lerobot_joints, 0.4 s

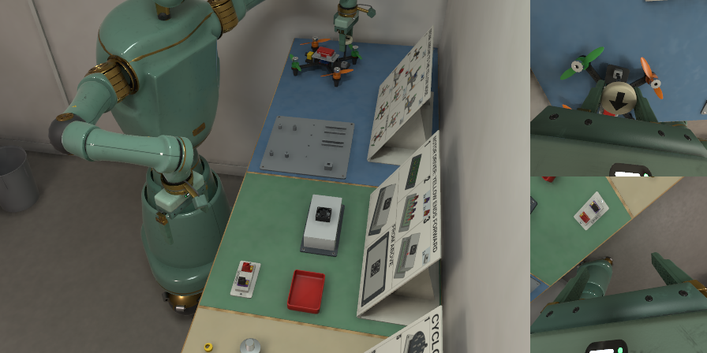R joints 122 57 -107 75 -119 118 157, 539 -435 1067, 0 0 -100, 0 -100 0, 110. L joints 117 98 -103 95 127 -117 45, 352 595 979, 0 0 -100, 13 -99 0, 49. Torso joints 293. Base. Camera 1234 -984 2006, -46 56 -68, 80 60 -4
{"right_j1.pos": 122.3, "right_j2.pos": 57.3, "right_j3.pos": -106.9, "right_j4.pos": 75.2, "right_j5.pos": -118.7, "right_j6.pos": 118.1, "right_j7.pos": 156.8, "right_grip.pos": 100, "left_j1.pos": 117.5, "left_j2.pos": 97.7, "left_j3.pos": -103.1, "left_j4.pos": 95.2, "left_j5.pos": 127.4, "left_j6.pos": -117.0, "left_j7.pos": 44.5, "left_grip.pos": 44, "t1.pos": 293.3, "forward.pos": 0.0, "left.pos": 0.0, "turn_left.pos": 0.0}

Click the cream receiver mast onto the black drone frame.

{"right_j1.pos": 122.3, "right_j2.pos": 57.3, "right_j3.pos": -106.9, "right_j4.pos": 75.2, "right_j5.pos": -118.6, "right_j6.pos": 118.1, "right_j7.pos": 156.8, "right_grip.pos": 100, "left_j1.pos": 116.8, "left_j2.pos": 97.7, "left_j3.pos": -103.9, "left_j4.pos": 94.9, "left_j5.pos": 126.1, "left_j6.pos": -114.9, "left_j7.pos": 43.1, "left_grip.pos": 36, "t1.pos": 293.2, "forward.pos": 0.2, "left.pos": -0.1, "turn_left.pos": 0.0}
